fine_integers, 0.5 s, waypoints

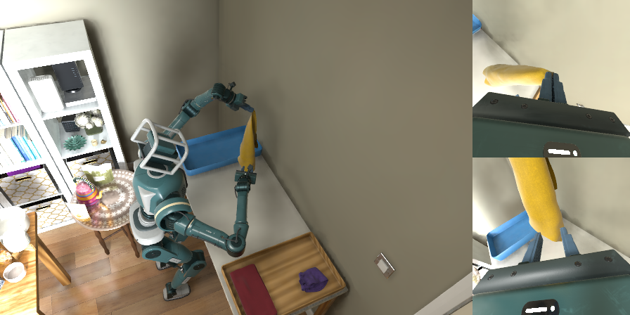R 507 -19 1073, 48 80 -37, 86 -51 0, 36. L 555 111 1382, 78 -21 -59, 33 -66 67, 2. Base. Camera -38 -1085 2451, 27 62 -73, 93 -36 4
50692,-1924,107335,-19341,-11001,-13128,3616,55528,11139,138208,22529,8570,9903,192,0,0,0

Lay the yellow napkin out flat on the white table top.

51449,-2826,107868,-18636,-11838,-12505,3616,54598,11035,138187,23766,5043,10093,0,0,-13,-1
